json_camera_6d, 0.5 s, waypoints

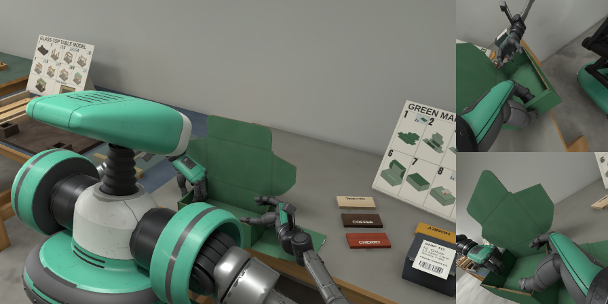R 67 162 1262, -83 -3 56, 51 -47 72, 73, tips 15 4 124, 24 90 126, 6 95 125, -10 40 66, -22 39 59. L -110 144 1365, -2 87 49, -87 -25 42, 7, tips 17 -37 125, 23 -58 125, 6 -59 124, -10 -43 56, -22 -41 52. Base. Camera 1629, -2 -88 -48
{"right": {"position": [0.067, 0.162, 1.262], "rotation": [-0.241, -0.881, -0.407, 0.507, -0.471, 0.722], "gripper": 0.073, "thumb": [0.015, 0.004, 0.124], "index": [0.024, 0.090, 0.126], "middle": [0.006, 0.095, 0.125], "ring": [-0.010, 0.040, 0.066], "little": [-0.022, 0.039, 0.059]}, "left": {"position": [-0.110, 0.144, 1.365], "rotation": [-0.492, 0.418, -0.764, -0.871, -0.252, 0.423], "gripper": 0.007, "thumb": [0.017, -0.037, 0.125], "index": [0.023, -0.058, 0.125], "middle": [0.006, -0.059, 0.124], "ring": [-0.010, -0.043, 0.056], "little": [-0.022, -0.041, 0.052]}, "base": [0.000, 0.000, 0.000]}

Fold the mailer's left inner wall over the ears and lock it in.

{"right": {"position": [0.068, 0.166, 1.263], "rotation": [-0.226, -0.890, -0.396, 0.510, -0.455, 0.730], "gripper": 0.075, "thumb": [0.015, 0.005, 0.125], "index": [0.024, 0.091, 0.126], "middle": [0.006, 0.094, 0.125], "ring": [-0.010, 0.040, 0.064], "little": [-0.021, 0.039, 0.058]}, "left": {"position": [-0.110, 0.146, 1.367], "rotation": [-0.489, 0.412, -0.769, -0.872, -0.255, 0.418], "gripper": 0.000, "thumb": [0.019, -0.044, 0.123], "index": [0.023, -0.055, 0.124], "middle": [0.006, -0.057, 0.123], "ring": [-0.010, -0.043, 0.056], "little": [-0.022, -0.041, 0.052]}, "base": [0.000, 0.000, 0.000]}
